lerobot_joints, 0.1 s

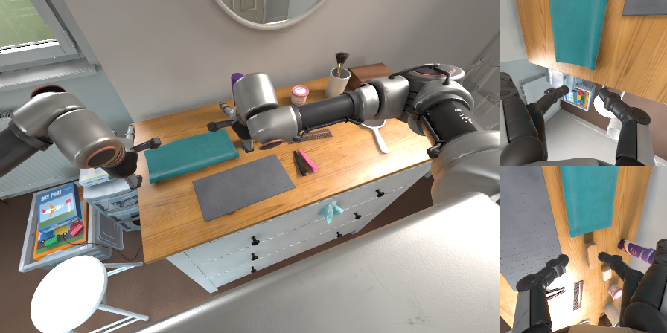R joints 73 42 -92 129 46 -86 87, 559 -158 136, 44 2 -90, 90 3 44, 46, tips 0 -33 145, 23 102 129, 0 31 147, -23 102 129. L joints 64 36 -67 113 -131 95 -112, 547 143 139, 44 1 -90, -90 -3 -44, 46, tips 0 33 145, 23 -102 129, 0 -31 146, -23 -102 129. Torso joints 870. Base. Head -20 55. Camera 118 -25 629, 54 -20 -82, -35 -94 0
{"right_j1.pos": 73.0, "right_j2.pos": 42.3, "right_j3.pos": -91.7, "right_j4.pos": 129.1, "right_j5.pos": 45.9, "right_j6.pos": -85.9, "right_j7.pos": 86.8, "right_grip.pos": 36, "right_thumb_x.pos": 0.0, "right_thumb_y.pos": -32.8, "right_thumb_z.pos": 144.7, "right_index_x.pos": 23.0, "right_index_y.pos": 102.3, "right_index_z.pos": 129.2, "right_middle_x.pos": 0.0, "right_middle_y.pos": 30.6, "right_middle_z.pos": 146.6, "right_ring_x.pos": -23.0, "right_ring_y.pos": 102.4, "right_ring_z.pos": 129.2, "left_j1.pos": 64.2, "left_j2.pos": 36.4, "left_j3.pos": -66.6, "left_j4.pos": 113.1, "left_j5.pos": -131.2, "left_j6.pos": 95.4, "left_j7.pos": -111.9, "left_grip.pos": 36, "left_thumb_x.pos": 0.0, "left_thumb_y.pos": 32.6, "left_thumb_z.pos": 144.9, "left_index_x.pos": 23.0, "left_index_y.pos": -102.4, "left_index_z.pos": 129.4, "left_middle_x.pos": 0.0, "left_middle_y.pos": -31.0, "left_middle_z.pos": 146.3, "left_ring_x.pos": -23.0, "left_ring_y.pos": -102.5, "left_ring_z.pos": 129.3, "t1.pos": 869.7, "forward.pos": 0.0, "left.pos": 0.0, "turn_left.pos": 0.0, "pan.pos": -20.4, "tilt.pos": 54.9}

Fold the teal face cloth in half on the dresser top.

{"right_j1.pos": 79.0, "right_j2.pos": 42.6, "right_j3.pos": -86.0, "right_j4.pos": 127.0, "right_j5.pos": 64.4, "right_j6.pos": -89.6, "right_j7.pos": 81.6, "right_grip.pos": 36, "right_thumb_x.pos": 0.0, "right_thumb_y.pos": -32.4, "right_thumb_z.pos": 144.4, "right_index_x.pos": 23.0, "right_index_y.pos": 102.3, "right_index_z.pos": 129.2, "right_middle_x.pos": 0.0, "right_middle_y.pos": 31.1, "right_middle_z.pos": 146.5, "right_ring_x.pos": -23.0, "right_ring_y.pos": 102.3, "right_ring_z.pos": 129.2, "left_j1.pos": 68.4, "left_j2.pos": 35.9, "left_j3.pos": -63.0, "left_j4.pos": 107.9, "left_j5.pos": -119.6, "left_j6.pos": 100.9, "left_j7.pos": -116.4, "left_grip.pos": 36, "left_thumb_x.pos": 0.0, "left_thumb_y.pos": 32.2, "left_thumb_z.pos": 144.8, "left_index_x.pos": 23.0, "left_index_y.pos": -102.5, "left_index_z.pos": 129.5, "left_middle_x.pos": 0.0, "left_middle_y.pos": -31.0, "left_middle_z.pos": 146.3, "left_ring_x.pos": -23.0, "left_ring_y.pos": -102.5, "left_ring_z.pos": 129.5, "t1.pos": 869.2, "forward.pos": 0.0, "left.pos": -0.2, "turn_left.pos": 0.0, "pan.pos": -20.4, "tilt.pos": 54.9}
